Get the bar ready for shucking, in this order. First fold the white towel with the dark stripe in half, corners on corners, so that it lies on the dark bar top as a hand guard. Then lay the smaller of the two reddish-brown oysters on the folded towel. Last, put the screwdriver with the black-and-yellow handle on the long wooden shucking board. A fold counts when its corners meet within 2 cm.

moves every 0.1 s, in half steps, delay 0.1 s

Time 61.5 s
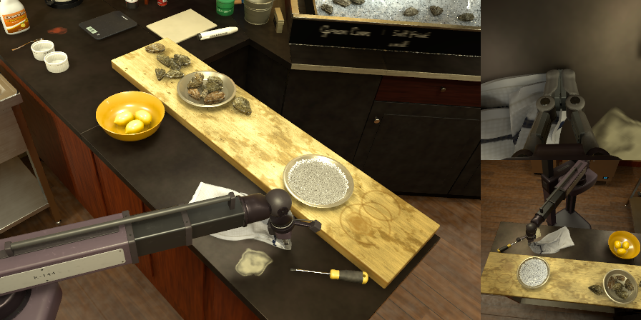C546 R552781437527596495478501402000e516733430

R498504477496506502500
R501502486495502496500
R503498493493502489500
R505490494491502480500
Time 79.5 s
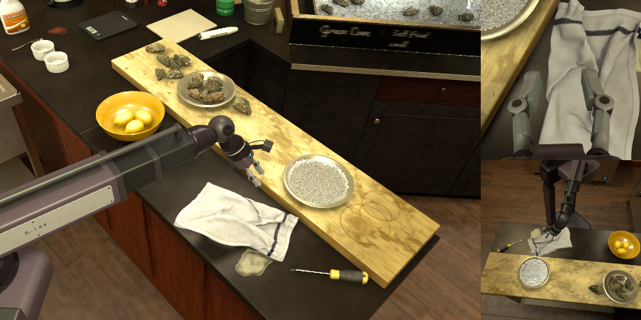C546 R528744473559580486474502403036e480704462

R464506589502500507500
R464504592501502506503
R472504573502504504500
R488502534
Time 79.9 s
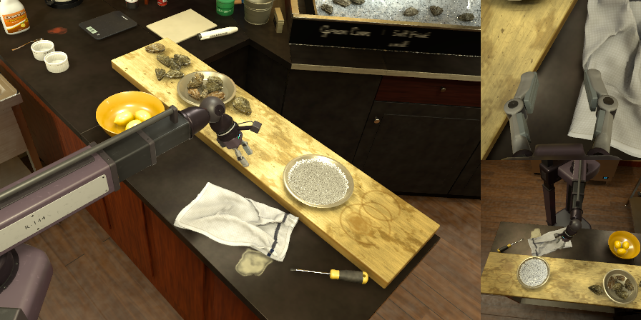C546 R520745493556582486474502404041e475704479

hold
hold
hold
hold
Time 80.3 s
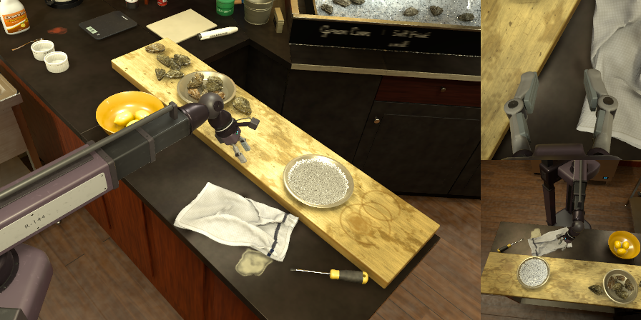C546 R519746495555582486473502404041e475704483

R492502517500502503500
R481504536499504504500
R471504559499506504500
R467506573501508506504
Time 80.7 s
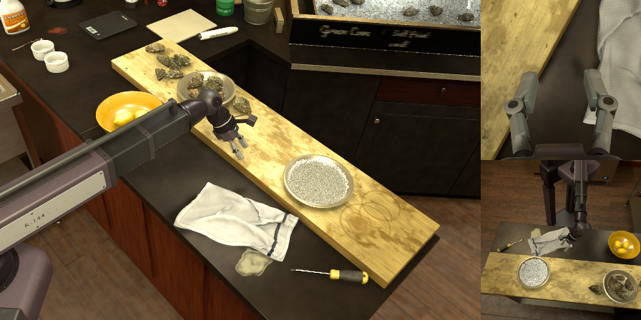C546 R516746501553584485471501404041e474704486

R466506580502512507500
R466506583502514507500
R465506582502514507500
R463504578502514507500
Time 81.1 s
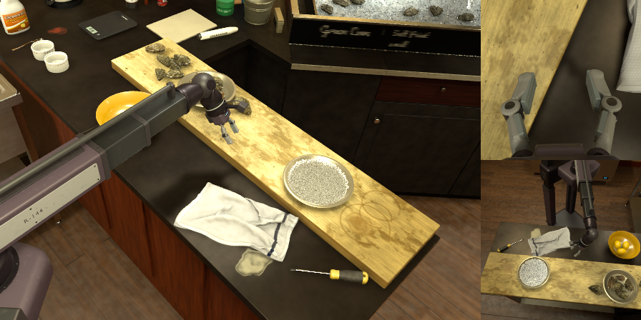C546 R509747519548586481462501407045e470704504

R463504578502516507500
R463506578503516505500
R464506579503516505500
R466506578502516507500
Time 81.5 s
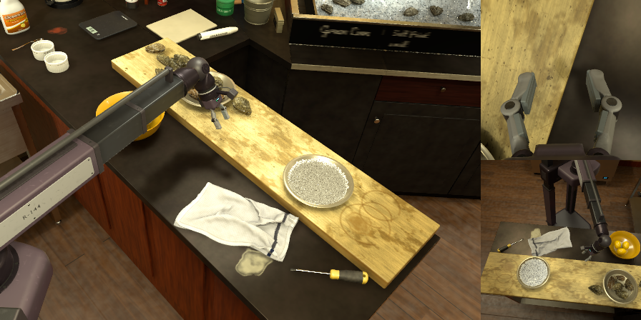C546 R501748536541588478451501413045e467704522

R464504579502516507500
R463504581503516505504
R463504581503518505500
R464504579503518505500
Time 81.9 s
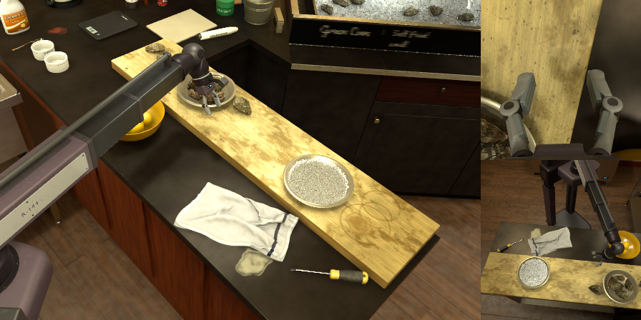C546 R493749554535590475441500420048e463704540

R474504561505512504500
R489502530
hold
hold
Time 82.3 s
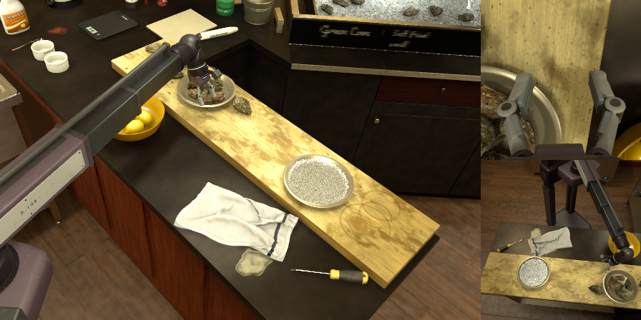C546 R488750564531592474435501424049e461704553

R500500500500500500503
R499500502500500500503
R500500500500500500503
R501500498500500500495
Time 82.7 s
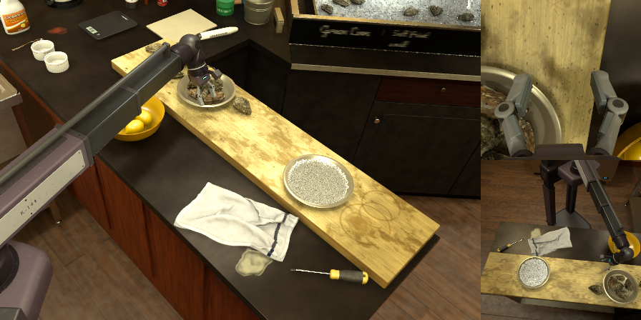C546 R488750564531592474435501424052e461704553

hold
R500500500
hold
hold
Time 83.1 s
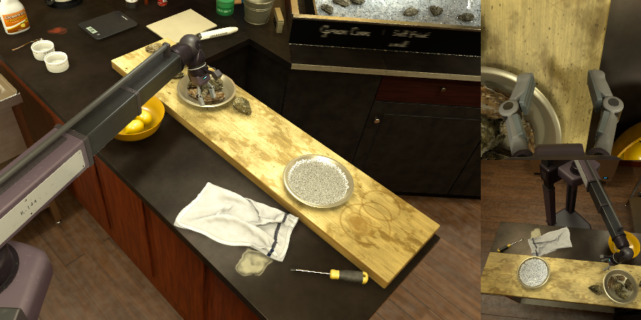C546 R488750564531592474435501424047e461704553

R493500515500504503500
R486500533500508503500
R478502552502510501500
R473504565503512503500
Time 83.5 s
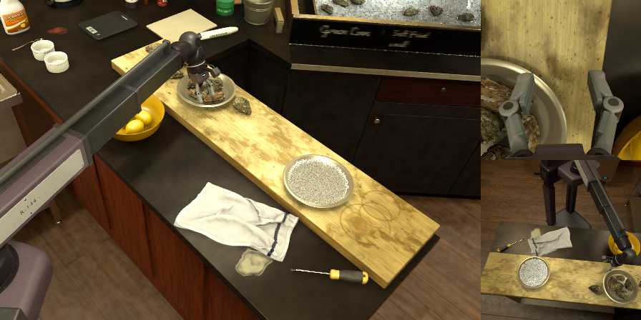C546 R486750569529592473432500427047e461704556

R469504570505514504500
R469504570505516504504
R472504570502516504500
R472504570503514505500
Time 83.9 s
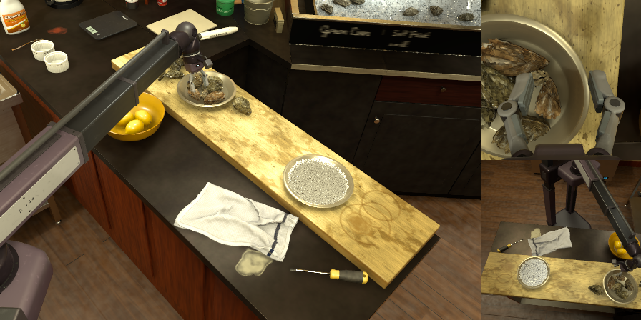C546 R480751584523593473424500435050e458704571

R470504569505514504500
R471502561505512504500
R477500551503510503500
R484500536502508501500
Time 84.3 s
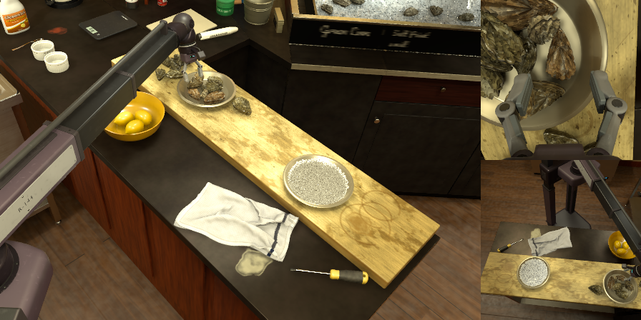C546 R474752598518595474418500443051e455704585

R493500518502504501503
hold
R500500500500500500497
hold
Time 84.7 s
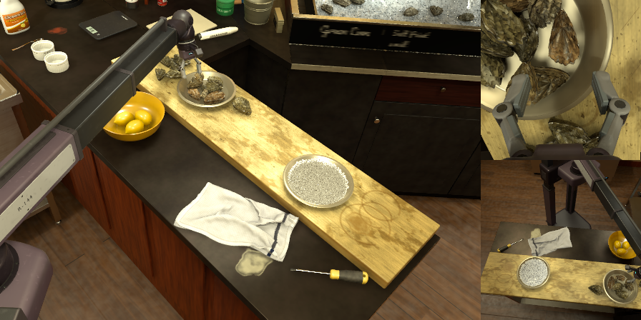C546 R472752602517595474416500445054e454704590

hold
hold
hold
R499504494505496504500
R500506490512494507497
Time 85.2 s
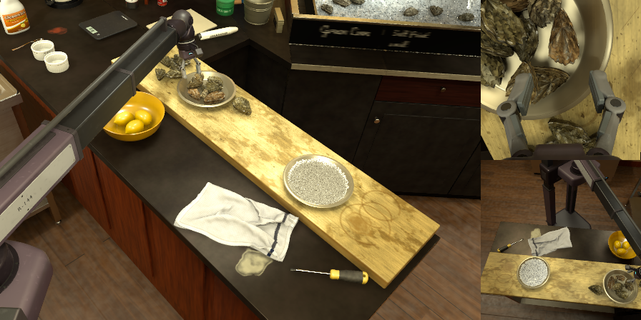C546 R472751602517595474416500445049e454704590

R500506487514494509500
R499504489509494508500
R499504494505496504500
hold
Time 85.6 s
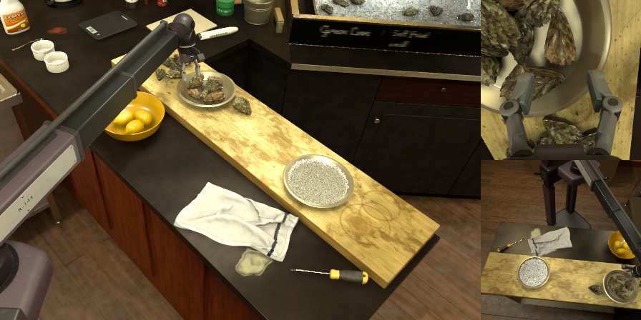C546 R472753600512598482419499441046e455704584

hold
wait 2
R502500501
R503498503
hold
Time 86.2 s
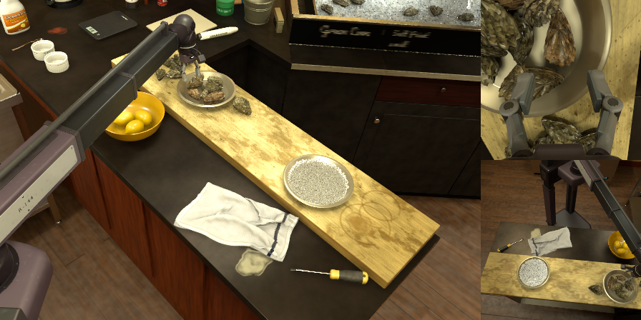C546 R472753600512598483419500441046e456704583

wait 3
R500502500
R500510500e500510500
R500526500e500526500
R500542500e501538498
